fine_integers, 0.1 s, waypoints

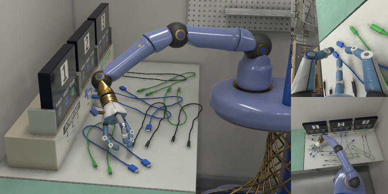R 522 438 864, -42 68 -60, 31 -52 -80, 34, tips 0 -25 147, 22 12 147, -21 12 147. Base. Camera 303 1726 1645, 10 -90 -42, -99 -12 1
52245,43767,86419,-21525,-5970,3060,3365,0,-2471,14674,2205,1249,14653,-2118,1215,14685,0,0,0

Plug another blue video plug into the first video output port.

51755,44938,85304,-21224,-6414,3301,3347,0,-2405,14710,2126,1274,14674,-2097,1193,14675,26,32,2
